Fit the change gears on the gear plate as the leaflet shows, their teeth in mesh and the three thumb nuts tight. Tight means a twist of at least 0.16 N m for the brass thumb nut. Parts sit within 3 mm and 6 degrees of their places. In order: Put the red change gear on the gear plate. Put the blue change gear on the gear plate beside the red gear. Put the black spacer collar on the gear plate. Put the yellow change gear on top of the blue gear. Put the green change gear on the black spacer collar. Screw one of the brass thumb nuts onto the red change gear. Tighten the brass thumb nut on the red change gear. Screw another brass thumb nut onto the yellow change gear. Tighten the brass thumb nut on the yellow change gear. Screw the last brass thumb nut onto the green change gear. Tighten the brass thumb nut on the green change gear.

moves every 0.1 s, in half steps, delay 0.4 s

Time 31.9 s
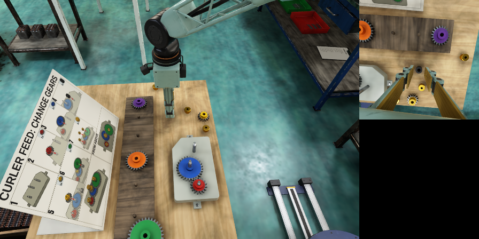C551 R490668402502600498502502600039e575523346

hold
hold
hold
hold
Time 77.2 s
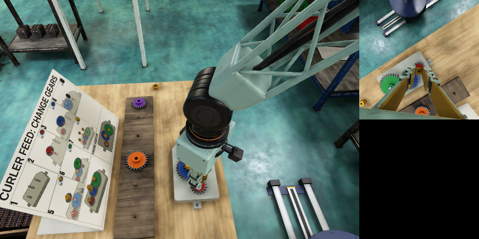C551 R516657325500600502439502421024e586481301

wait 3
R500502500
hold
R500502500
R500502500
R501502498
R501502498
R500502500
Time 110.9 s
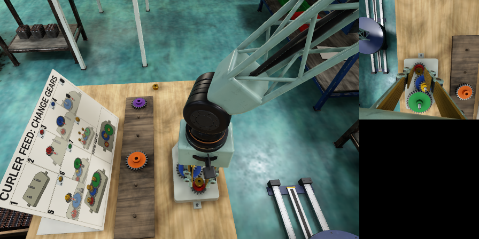C551 R516660325502600501400502503037e584483302

R500500500500432500500
R500500500500448500500
R500500500500472500500
hold
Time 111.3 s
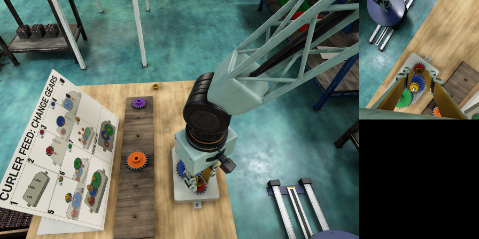C551 R516660325501600502413502450037e584483302

R500500500499500502500
hold
R500500500500500500500
hold
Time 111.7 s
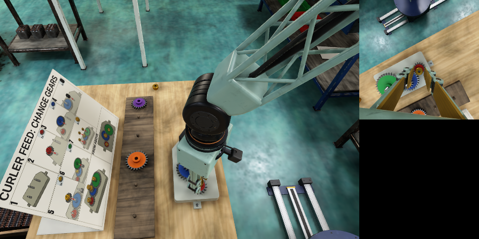C551 R516660325500600502445502417037e584483302

hold
R500500500500500500485
hold
hold
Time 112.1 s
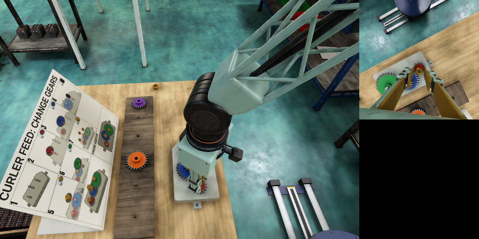C551 R516660325499600502446501416037e584483302

hold
hold
hold
R500500500500500500496
hold
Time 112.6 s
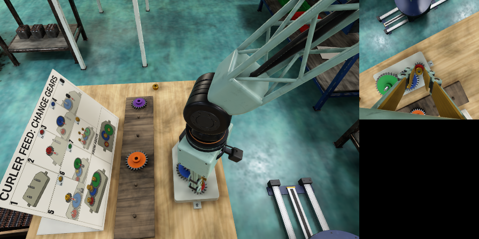C551 R516660325500600502446501416025e584483302

hold
R500500500500518500500
R500500500500538500500
R500500500500558500500
R500500500500572500500
R500500500500580500500
R500500500500580500500
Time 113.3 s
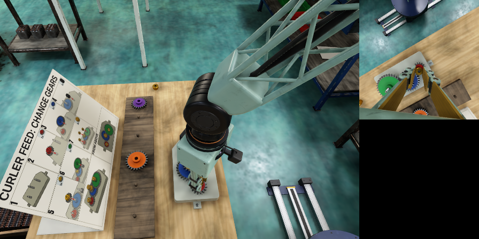C551 R516660325500600502438501422025e584483302

R500500500500580500500
R500500500500580500500
R500500500500580500500
R500500500500580500500
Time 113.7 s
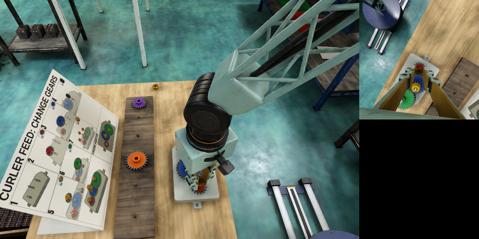C551 R516660325501600502406501465025e584483302

R500500500500582500500
R500500500500582500500
R500500500500580500500
R500500500500580500500
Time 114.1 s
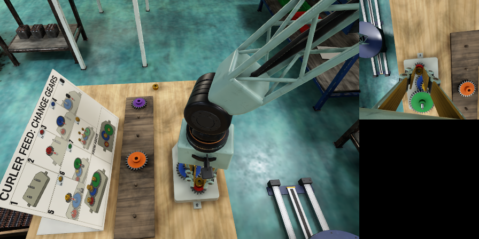C551 R516660325502600501402501518025e584483302

R500500500500582500500
R500500500500582500500
R500500500500580500500
R500500500500580500500
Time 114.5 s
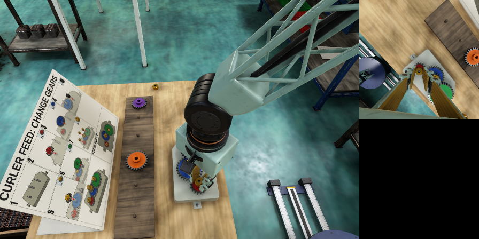C551 R515660325502600500436501577025e584483302

R500500500500580500500
R500500500500580500500
R500500500500580500500
R500500500500578500500
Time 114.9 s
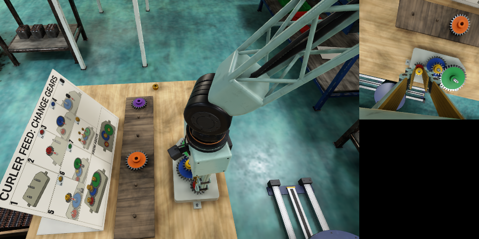C551 R515660325502600499493501600025e584483302

R500500500500564500500
R500500500500546500500
R500500500500524500500
hold
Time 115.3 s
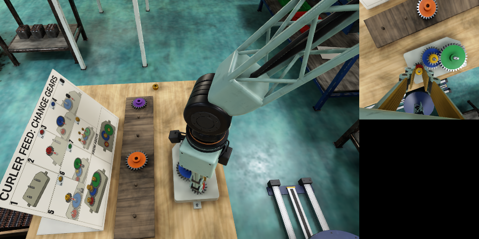C551 R515660325501600498551501586025e584483302

hold
hold
hold
hold
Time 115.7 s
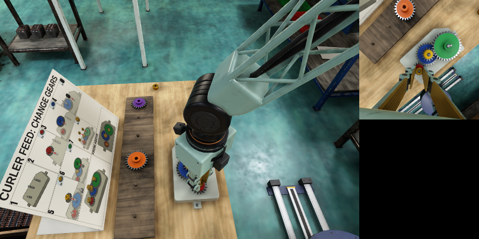C551 R515660325500600498574501567025e584483302

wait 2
R500500500500516500500
R500500500500532500500
R500500500500550500500
R500498500500564500500
R500498500500570500500
R500498500500570500500
R500498500500570500500
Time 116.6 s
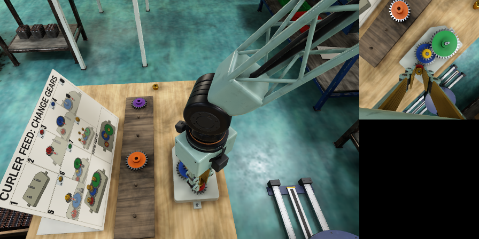C551 R515660325500600498581501558025e584483302

R500498500500570500500
R500498500500570500500
R500498500500570500500
R500498500500570500500
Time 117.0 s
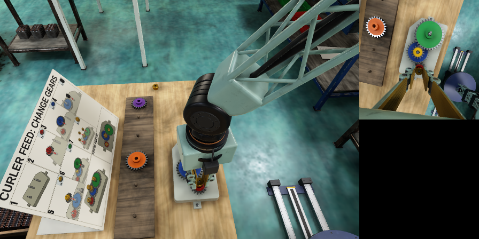C551 R515660325499600498599501511025e584483302

R502498501500572500500
R500498500500572500500
R500498500500570500500
R500498500500570500500
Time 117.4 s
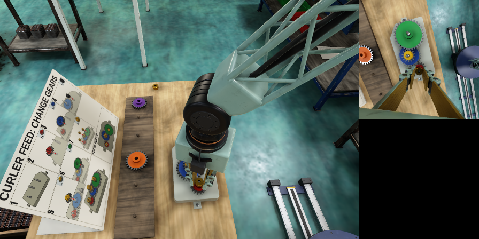C551 R515660326498600499591501459025e584483302

R500498500500570500500
R500498500500570500500
R500498500500568500500
R500498500500556500500
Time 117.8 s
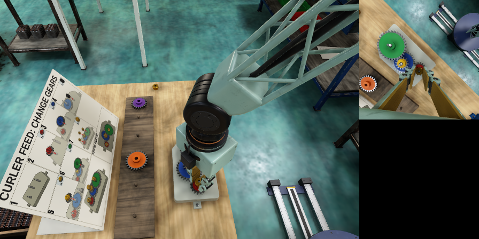C551 R515660326498600500557501418025e584483302

R500498500500540500500
R500498500500520500500
R500498500500506500500
hold
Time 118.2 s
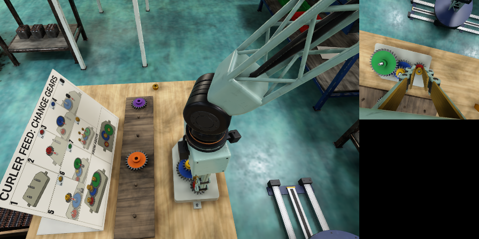C551 R515660326498600501513501401025e584483302

hold
hold
hold
R500496500
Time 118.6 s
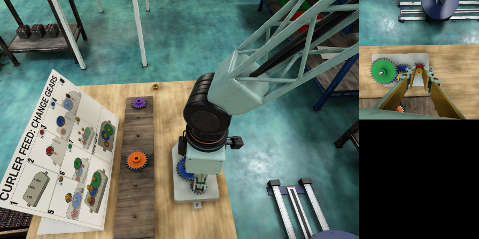C551 R516660326499600501488501401025e584483302

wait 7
R500496500500500500514
R500496500500500500512
hold
hold
hold
hold
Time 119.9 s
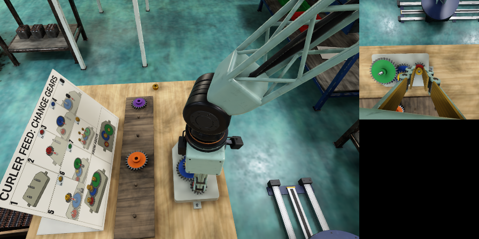C551 R516660326499600501488501401025e584483302

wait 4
R501502498
hold
R500502500
hold
hold
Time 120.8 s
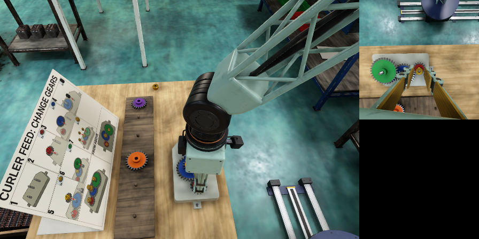C551 R516660326499600501488501401037e584483302

R500500500500480500500
R500500500500456500500
R500500500500436500500
R500500500500424500500
R500500500500418500500
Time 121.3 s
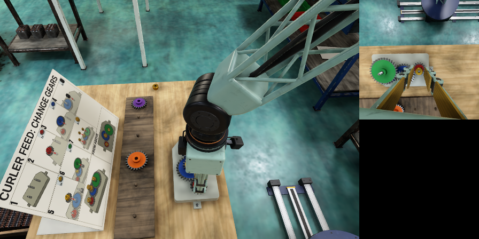C551 R516660325499600501488501401037e584483302

R500500500500418500500
R500500500500418500500
R500500500500418500500
R500500500500418500500
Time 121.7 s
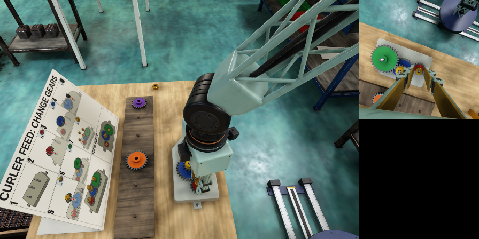C551 R516660326498600501525501403037e584483302

R500500500500420500500
R500500500500420500500
R500500500500418500500
R500498500500418500500
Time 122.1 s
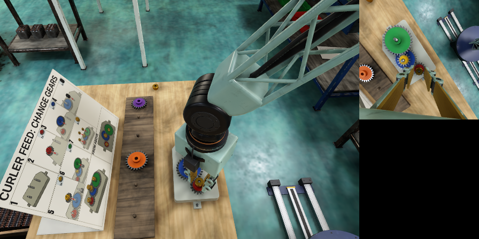C551 R515660326498600500577501436037e584483302

R500498500500420500500
R500500500500420500500
R500502500500418500500
R500500500500418500500
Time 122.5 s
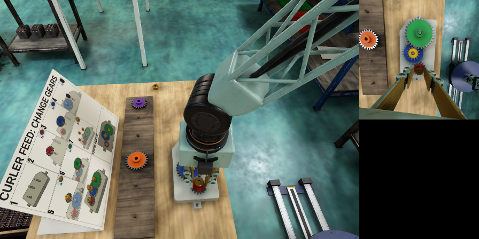C551 R515660326498600499600501493037e584483302

R500500500500420500500
R500500500500420500500
R500500500500418500500
R500500500500418500500
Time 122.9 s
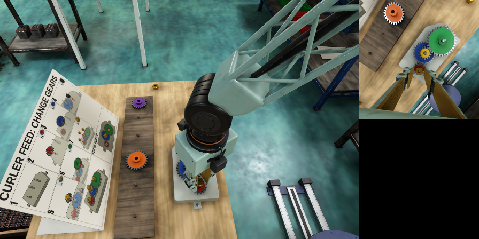C551 R515660325499600498581502559037e584483302

R500500500500420500500
R500500500500420500500
R500500500500418500500
R500500500500418500500
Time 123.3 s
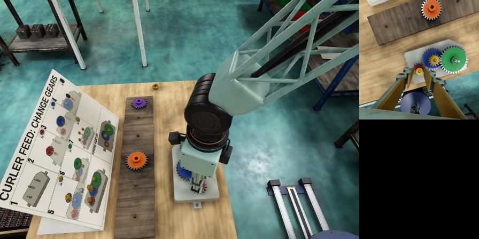C551 R515660325501600498532502595037e584482302

R500500500501420498500
R502500501500420500500
R500500500500418500500
R500500500500418500500
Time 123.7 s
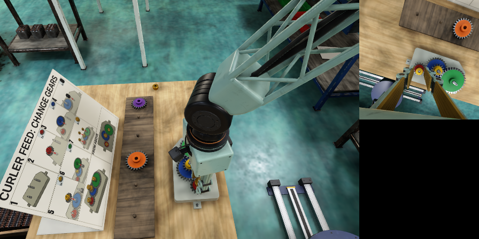C551 R515660324502600499470502596037e584483302

R498500499500420500500
R500500500500420500500
R500500500500418500500
R500500500500418500500
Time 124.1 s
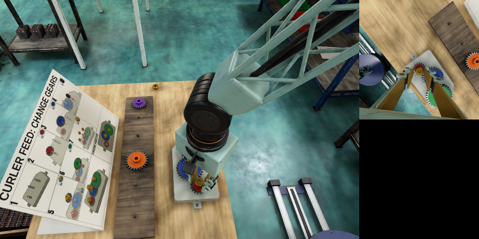C551 R515660325502600500426502567037e584483302

R500500500500420500500
R500500500500420500500
R500500500500418500500
R500500500500420500500
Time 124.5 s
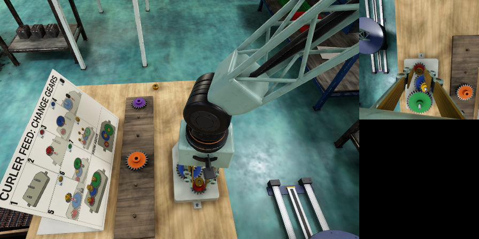C551 R516660325502600501401502511037e584483302

R500500500500432500500
R500500500500446500500
R499500502500470500500
hold
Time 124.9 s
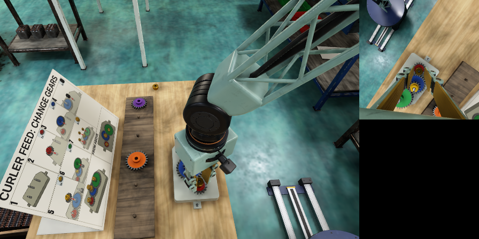C551 R516660325501600502417502444037e584483302

hold
hold
R501500498499500502485
hold
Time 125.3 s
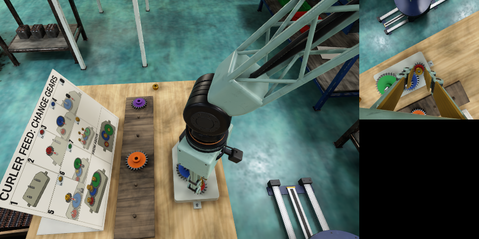C551 R516660325500600502446502416037e584483302

R500500500500500500500
hold
hold
hold
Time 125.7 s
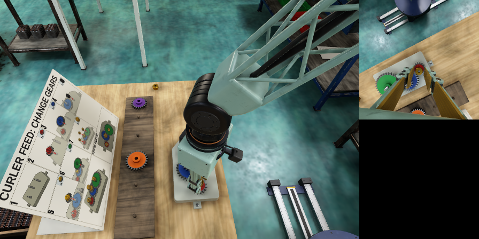C551 R516660325499600502446501416034e584483302

R500500500500500500496
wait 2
R500500500500516500500
R500500500500532500500
R500500500500550500500
R500500500500564500500
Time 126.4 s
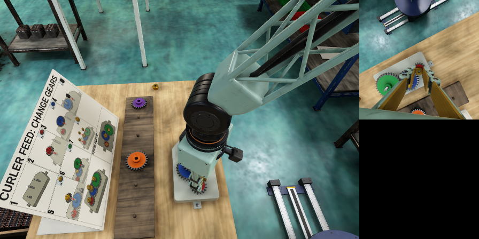C551 R516660325500600502446502416025e584483302

R500500500500570500500
R500500500500570500500
R500500500500570500500
R500500500500570500500
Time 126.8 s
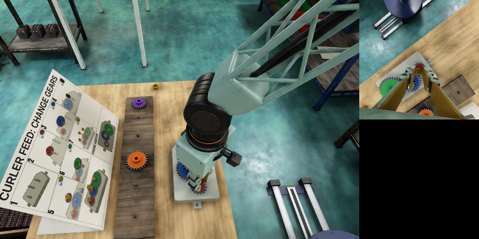C551 R516660325500600502428502430025e584483302

R500500500500570500500
R500500500500570500500
R500500500500572500500
R500500500500570500500
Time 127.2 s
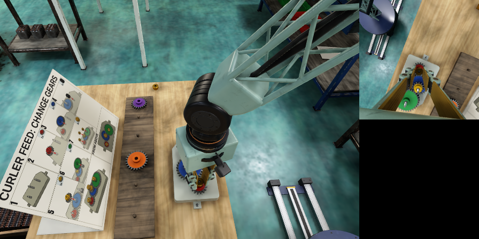C551 R516660325501600502403501477025e584483302

R500500500500570500500
R500500500500570500500
R500500500500572500500
R500500500500570500500
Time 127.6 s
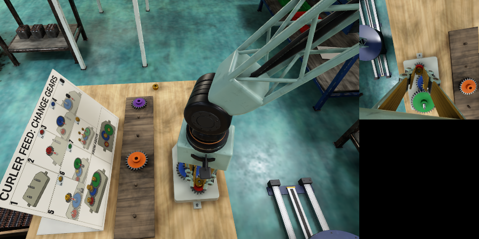C551 R516660325502600501405501530025e584483302

R500500500500570500500
R500500500500572500500
R500500500500572500500
R500498500500570500500
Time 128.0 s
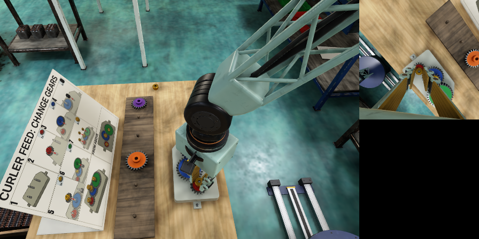C551 R515660325502600500434501575025e584483302

R500498500498556499500
R500500500498540499500
R500500500500522500500
hold
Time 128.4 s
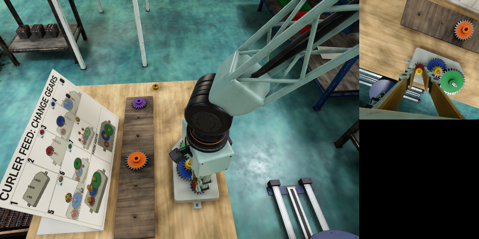C551 R515660325502600499475501597026e584482302

hold
hold
hold
hold
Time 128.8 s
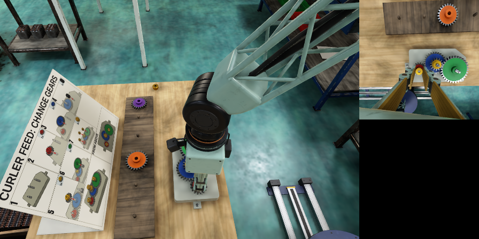C551 R515660325502600498512502599026e584483302

hold
hold
R500500500500500500490
hold
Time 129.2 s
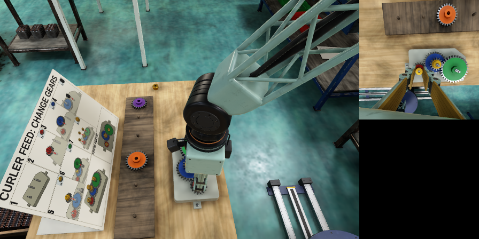C551 R515660325502600498513501599025e584483302

hold
hold
hold
hold
R500500500500504500500
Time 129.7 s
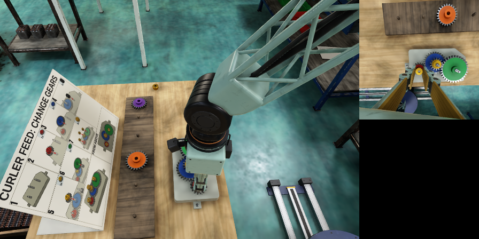C551 R515660325501600498513501599025e584483302

R500500500500508500500
R500500500500512500500
R500500500500516500500
R500500500500518500500
R500500500500518500500
R500500500500514500500
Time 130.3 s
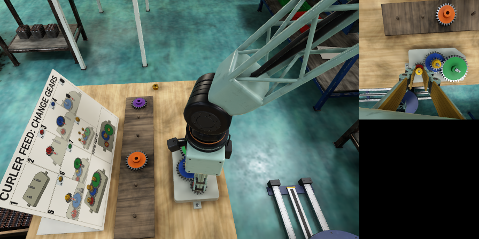C551 R515660325501600498515501599025e584483302

R500500500500510500500
hold
R500500500500504500500
hold
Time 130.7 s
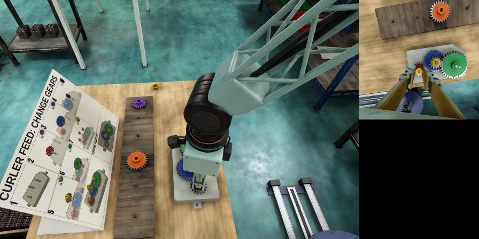C551 R515660325501600498525501597025e584483302

hold
hold
hold
hold
